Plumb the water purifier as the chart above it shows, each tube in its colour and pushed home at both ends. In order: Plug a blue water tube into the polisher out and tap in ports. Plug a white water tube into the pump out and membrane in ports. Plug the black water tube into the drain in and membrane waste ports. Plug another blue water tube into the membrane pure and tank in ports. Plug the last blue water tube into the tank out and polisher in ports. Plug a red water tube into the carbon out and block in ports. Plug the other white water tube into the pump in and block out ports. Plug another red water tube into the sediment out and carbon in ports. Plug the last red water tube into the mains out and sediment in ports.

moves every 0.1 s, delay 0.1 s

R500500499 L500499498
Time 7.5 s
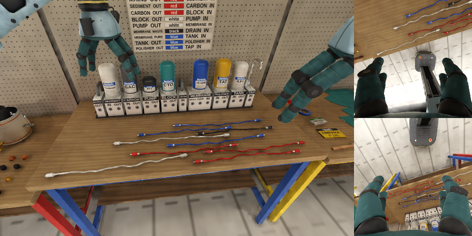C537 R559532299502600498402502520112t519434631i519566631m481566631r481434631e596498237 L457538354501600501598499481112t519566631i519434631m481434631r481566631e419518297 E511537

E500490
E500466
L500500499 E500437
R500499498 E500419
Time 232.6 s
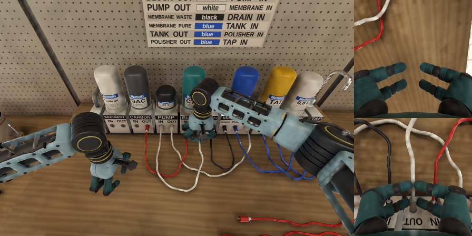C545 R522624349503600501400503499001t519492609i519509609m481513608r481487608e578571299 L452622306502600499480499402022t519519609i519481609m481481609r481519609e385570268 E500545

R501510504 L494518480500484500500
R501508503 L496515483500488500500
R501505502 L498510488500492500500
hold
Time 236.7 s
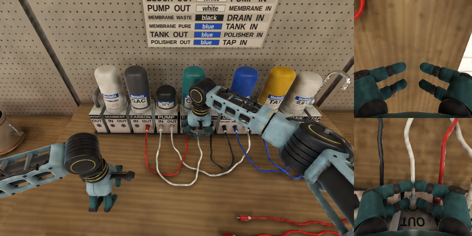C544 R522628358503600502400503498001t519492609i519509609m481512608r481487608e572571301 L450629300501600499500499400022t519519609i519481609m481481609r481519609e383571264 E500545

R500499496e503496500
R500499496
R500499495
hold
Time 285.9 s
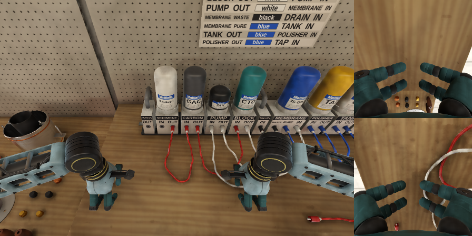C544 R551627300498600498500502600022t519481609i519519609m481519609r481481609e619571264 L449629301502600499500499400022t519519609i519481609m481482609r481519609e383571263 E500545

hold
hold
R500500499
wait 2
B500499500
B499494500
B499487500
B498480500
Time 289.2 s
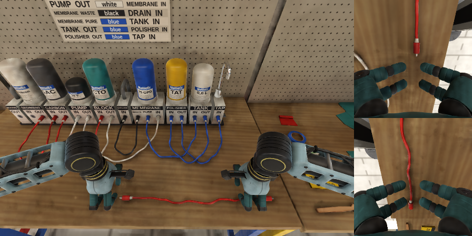C544 R551627300498600498500502600022t519481609i519519609m481519609r481481609e616571265 L449629301502600499500499400022t519519609i519481609m481482609r481519609e380570264 E500545

B497465500
B497472500
B497478500
B498484500
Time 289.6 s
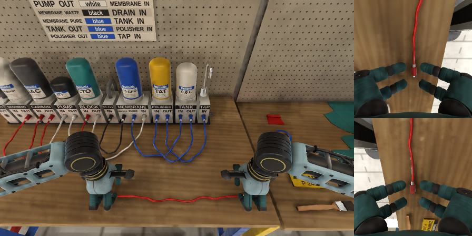C544 R551628300498600498500502600022t519481609i519519609m481519609r481481609e617571264 L449629301502600499500499400022t519519609i519481609m481482609r481519609e381570264 E500545

B499491500
hold
hold
hold
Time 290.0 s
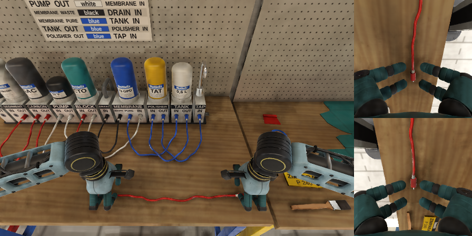C544 R551627300498600498500502600022t519481609i519519609m481519609r481481609e619571264 L449629301502600499500499400022t519519609i519481609m481482609r481519609e382570264 E500545

hold
hold
R499502499 L499501499
R496504499 L497504500
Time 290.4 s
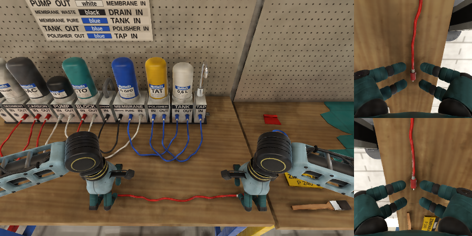C544 R551628300498600498500502600022t519481609i519519609m481519609r481481609e619571264 L449629301502600499500499400022t519519609i519481609m481482609r481519609e383570264 E500545

R493507499 L494508499500499500500
R491509499 L493510499
R491511499 L493512499
R492512499500501500500 L494512499500499501500
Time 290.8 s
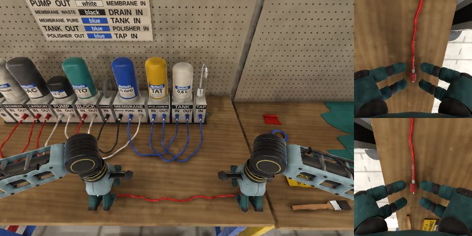C544 R549630300498600498500502600022t519481609i519519609m481519609r481481609e618573266 L447632301502600499501499400022t519519609i519481609m481482609r481519609e382570262 E500545

R493513499 L495513499
R495514500 L496513499
R497515500 L498513500
R498515500 L499513500
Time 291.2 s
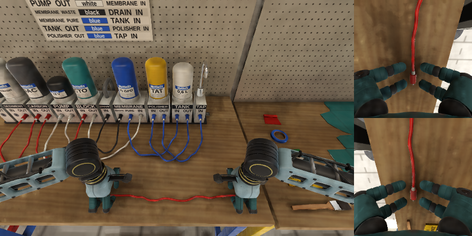C544 R547634300498600498501502600022t519481609i519519609m481519609r481481609e616575267 L446636301501600499501499400022t519519609i519481609m481482609r481519609e382571262 E500545

R500516499 L500513499
R501516499 L500514499
R501513499 L500512498
R500510499 L501510498
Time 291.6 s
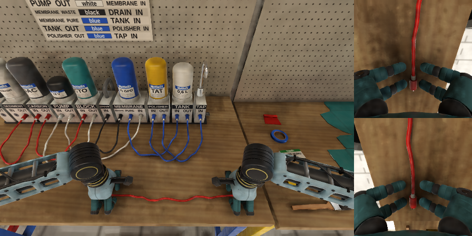C544 R547640300498600498501502600022t519481609i519519609m481519609r481481609e615577267 L446641301501600499501499400022t519519609i519481609m481482609r481519609e383573261 E500545

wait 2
R500503499 Lt500500501
Li500500501r500500501
R500503499t500500501m500500501
Ri500500501r500500501 Lt500500501
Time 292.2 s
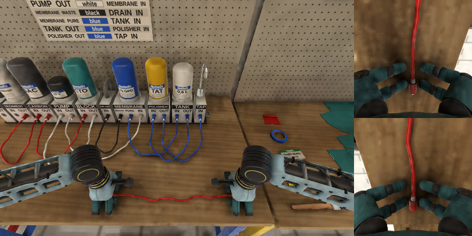C544 R547641300498600498501502600021t519481609i519519609m481519608r481481608e615578267 L446642301501600499501499400021t519518609i519481609m481482609r481518609e383573262 E500545

Rt500504501i500496501m500496501r500504501 Lt500496501i500504501m500504501r500496501
hold
Rt500505500i500495500m500496500r500504500 Lt500495500i500505500m500505500r500495500
R500503499500500499500t500505500i500495500m500496500r500504500 Lt500495500i500505500m500505500r500495500
Rt500505501i500495501m500496501r500504501 Lt500495500i500505500m500502500r500495500
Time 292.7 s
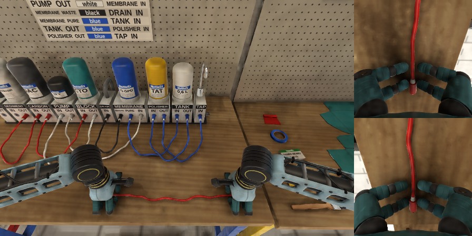C544 R547641300498600498501502600012t519486609i519515609m481515608r481485608e615578267 L446642301501600499501499400012t519514609i519485609m481485609r481514609e383573262 E500545

Rt500504501i500496501m500500501r500499501 Lt500496501i500504501m500499501r500501501
Rt500504501i500496501m500501501 Lt500496501i500504501
Rt500505500i500495500 Lt500495500i500504500
Lt500495500i500505500
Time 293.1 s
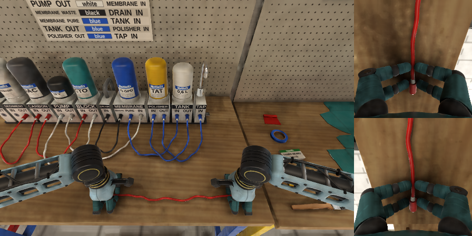C544 R547641300499600498500502600003t519491609i519510609m481514609r481486609e615578267 L446642301501600499501499400003t519509609i519490609m481485609r481514609e383574262 E500545

Rt500501500i500499500m500499500r500501500 Lt500499500i500501500r500499500
Rt500502498i500497498m500496498r500504498 Lt500499498i500503498m500503498r500497498
Ri500495497m500495498r500505498 Lt500497498i500505497m500505497r500495497
Lt500497498
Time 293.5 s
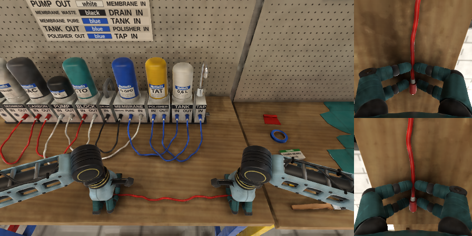C544 R547641300499600498500502600002t519492609i519510609m481514608r481486608e615578267 L446642301501600499501499400002t519508609i519490609m481486609r481514608e383573262 E500545

hold
Ri500496498
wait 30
R501499500 L499499500
R501496500 L499495500
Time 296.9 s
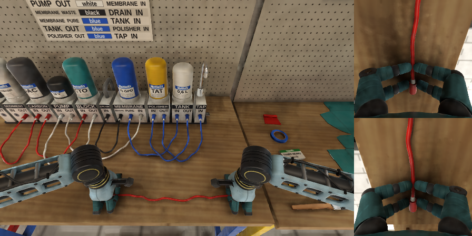C544 R547641300499600498501502600002t519492608i519510608m481513608r481486608e615578267 L446642301501600499501499400001t519508609i519490608m481486608r481513608e383573262 E500545

R501492500 L499491500
R501488499 L500488499
R501486498 L500487498
R501486498 L500487497
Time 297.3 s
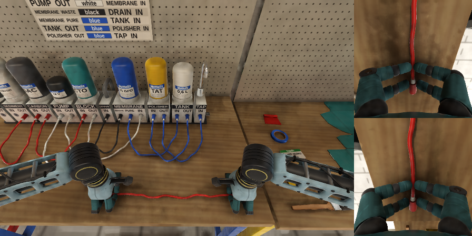C544 R547638300499600498501502600002t519491609i519510609m481513609r481486609e616577267 L446639301501600499501499400001t519508609i519490609m481486608r481513608e382573261 E500545

R500490499 L500490497
hold
R500498500
hold
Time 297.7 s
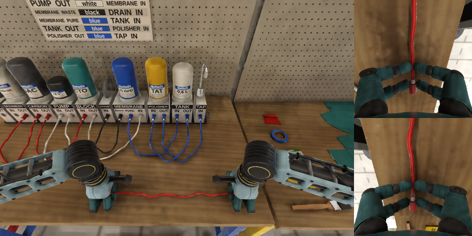C544 R547635300499600498501502600002t519491609i519510609m481513609r481486609e616576267 L446636300501600499501499400001t519508609i519490609m481486608r481513608e382572261 E500545

hold
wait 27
R499493501500498500500 L502493501500502500500
R498487502500495500500 L504486503500505500500
R496477503500491501500 L506476505500509499500
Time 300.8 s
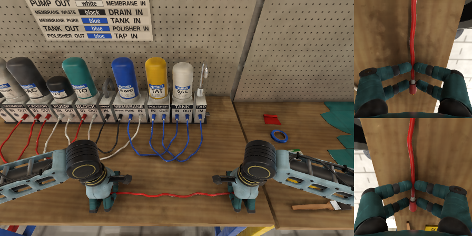C544 R547635300499600498500502600002t519491609i519510609m481513609r481486609e616576267 L446636300501600499501499400001t519508609i519490609m481487608r481513608e382571261 E500545

R495471503500488500500 L508470506500512499500
R494467505500487500500 L511467507500514500500
R494467507500486500500 L513468509500515500500
R493469509500485500500 L514470510500515500500
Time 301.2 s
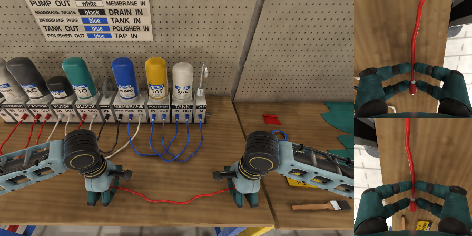C544 R546627301499600498489502599002t519491609i519510609m481513609r481486609e615574269 L448628302502600499490499401001t519508609i519490609m481487608r481513608e383570264 E500545

R493472509500485500500 L514473511500516500500
R492475509500485500500 L514476511500516500500
R492479509500485500500 L513479510500516500500
R491481510500485500500 L513481510500516500500
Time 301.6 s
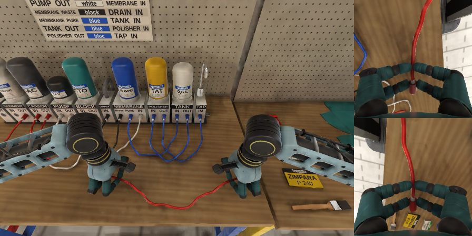C544 R544618304499600498473502596002t519491609i519510609m481513609r481486609e613572274 L453619306501600499472499404001t519508609i519490609m481487608r481513608e386570270 E500545

R491483511500484500500e490494515 L513483509500517500500e511495518
R491484511500484500500 L514484510501517500500
R490485512500484500500 L514484510501518500500
R490486512501485500500 L514485511501518500500
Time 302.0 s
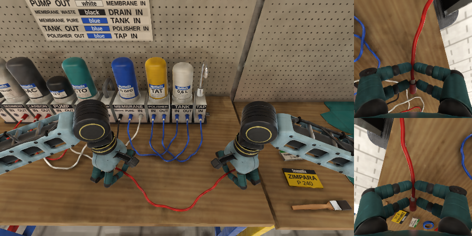C544 R541612308500600498457502590002t519491609i519510609m481513609r481487609e610571278 L457613310501600498455499411001t519508609i519490609m481487608r481513608e390569276 E500545

R489487512501484500500 L515486512501518500500
R489488512501484499500 L515488513501518500500
R489490513501484499500 L516489514501518500500
R488492513501484499500 L516491514501518501500
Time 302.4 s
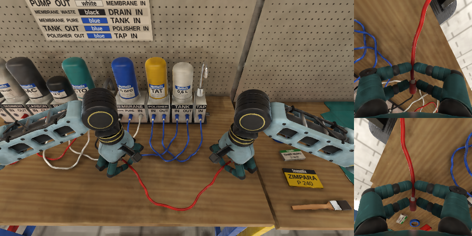C544 R538608312501600498441502581002t519491609i519510609m481513609r481487609e606569283 L461608314501600499438500421001t519508609i519490609m481487608r481513608e394568281 E500545

R488494513501484500500e487492514 L516492513501518501500
R489495511501486500500e490489512 L514495511501516501500
R491496509501489500500e493488510 L511497508501513500500
R495497506501493500500e495492506 L507499505501508500500
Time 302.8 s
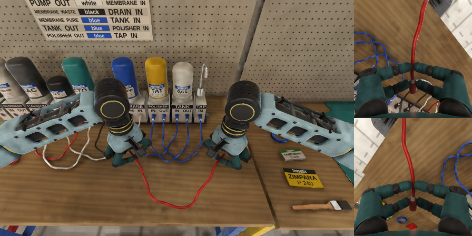C545 R535605316502600499428502569002t519491609i519510609m481513609r481487609e602567287 L466606319500600500424499435001t519508609i519490609m481487608r481513608e400567286 E500545

hold
hold
hold
hold
